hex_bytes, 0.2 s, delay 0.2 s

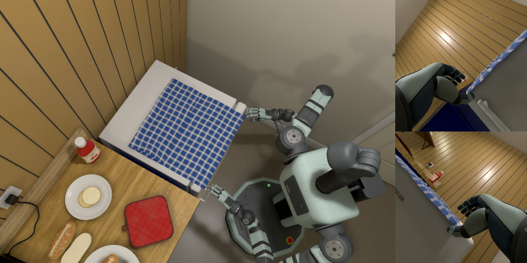R 336 1409 674, -81 59 1, -59 -81 1, 44, tips 12 12 104, 18 68 105, 3 68 105, -11 68 102. L 138 1405 297, -67 54 51, 43 84 -32, 38, tips 13 -15 105, 18 -65 105, 4 -66 105, -10 -66 102. Camera 1417, 4 92 39, 100 -5 0

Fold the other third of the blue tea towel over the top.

7FD81C87280080080078A7FF8108008007F18007FF7F18008008008007F97B88928008008008317FE7F0800800800800800810800801812801
